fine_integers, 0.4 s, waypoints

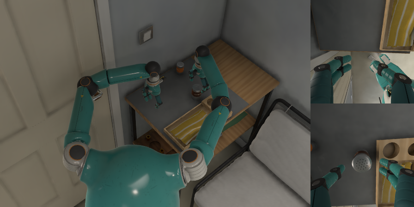R 653 -278 107, 0 0 -100, -74 -68 0, 81, tips 0 -50 146, 12 49 146, -12 48 147. L 477 -47 159, 0 0 -100, -74 -68 0, 49, tips 0 34 146, 12 -33 146, -12 -33 146. Base. Camera -665 -126 1604, 62 4 -79, 6 -100 1
65287,-27798,10686,28753,-12628,-2,8125,0,-4992,14576,1151,4857,14648,-1152,4829,14653,47661,-4744,15925,-28742,12632,70,4949,0,3400,14575,1152,-3261,14645,-1152,-3258,14638,0,0,0

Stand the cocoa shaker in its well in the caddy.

65346,-27525,8622,28764,-12620,6,7358,0,-4576,14575,1151,4453,14648,-1152,4524,14653,47655,-4755,15918,-28662,12585,-115,4917,0,3429,14579,1152,-3297,14651,-1151,-3294,14644,1,-4,1
